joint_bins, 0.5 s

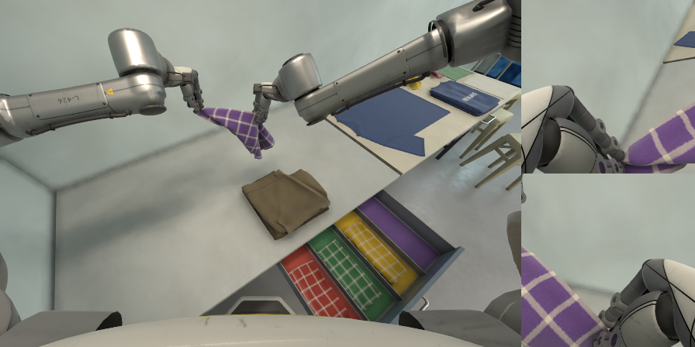R joints 106 47 -115 113 37 -36 117, 671 9 1169, 5 27 -96, 97 22 11, 0, tips 17 40 135, 25 55 136, 6 52 136, -11 51 132. L joints 66 66 -61 124 47 -70 71, 670 194 1211, 14 -6 -99, -98 14 -15, 0, tips 17 -40 135, 25 -54 136, 6 -53 136, -11 -52 131. Torso joints 860. Base. Head 0 52. Camera 132 1 1552, 62 0 -79, 0 -100 0

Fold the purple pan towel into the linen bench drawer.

152 131 118 142 147 99 121 0 128 128 128 128 128 128 128 128 128 128 128 128 132 116 124 128 120 116 138 0 128 128 128 128 128 128 128 128 128 128 128 128 128 128 128 128 128 128
